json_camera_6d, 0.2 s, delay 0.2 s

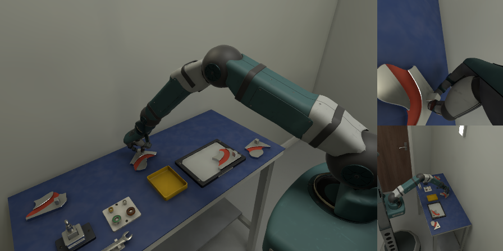R -212 105 979, 16 62 77, -98 -2 22, 3, tips 15 34 124, 16 58 125, 6 44 68. Camera 643, -4 -84 -54
{"arm": {"position": [-0.212, 0.105, 0.979], "rotation": [-0.152, 0.782, -0.604, -0.975, -0.019, 0.220], "gripper": 0.003, "thumb": [0.015, 0.034, 0.124], "index": [0.016, 0.058, 0.125], "middle": [0.006, 0.044, 0.068]}}

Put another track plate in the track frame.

{"arm": {"position": [-0.206, 0.078, 0.956], "rotation": [-0.080, 0.794, -0.602, -0.978, 0.054, 0.202], "gripper": 0.000, "thumb": [0.019, 0.063, 0.110], "index": [0.022, 0.029, 0.110], "middle": [0.007, 0.044, 0.064]}}
